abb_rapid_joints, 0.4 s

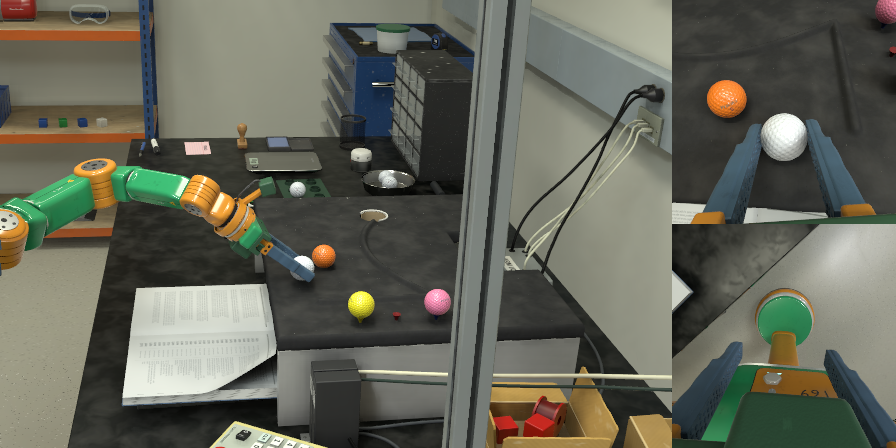R joints 139 -3 -73 68 -45 115 -90, 227 28 179, 0 0 -100, 0 -100 0, 80. L joints 66 105 -62 96 -122 59 55, 346 586 32, 47 60 -64, 79 -62 0, 41. Torso joints 711. Camera 1220 -533 702, -54 75 -38, 80 60 3
T_ROB_R: MoveAbsJ [138.7,-2.8,-72.6,68.3,-45.1,115.3,-90.4], vmax, fine, tool0;
T_ROB_R: g_MoveTo 80.0;
T_ROB_L: MoveAbsJ [65.7,105.3,-62.4,96.4,-122.4,59.3,54.9], vmax, fine, tool0;
T_ROB_L: g_MoveTo 41.5;
Set_torso [710.8];

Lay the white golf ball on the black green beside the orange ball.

T_ROB_L: MoveAbsJ [65.3,105.4,-63.5,96.7,-123.0,58.1,56.1], vmax, fine, tool0;
T_ROB_L: g_MoveTo 38.4;
